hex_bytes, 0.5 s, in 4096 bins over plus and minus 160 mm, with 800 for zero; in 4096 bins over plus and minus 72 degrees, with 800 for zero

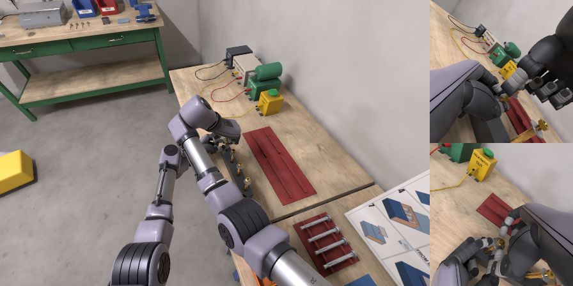R 43 559 453, 0 100 0, 94 0 35, 14, tips 16 26 108, 23 66 109, 5 44 73, -11 40 65, -27 38 59. L 46 587 455, 99 16 2, 2 0 -100, 0, tips 15 -40 124, 21 -54 124, 5 -56 124, -12 -43 55, -28 -40 51. Base. Head -16 52. Camera 1457, 0 78 62, 100 0 0

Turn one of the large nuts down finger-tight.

80882B80680480524BDBA80080080080080080080080480D800800800800800800800800800800800800FFF800800800800800800800800800800800800800800800800800800800800
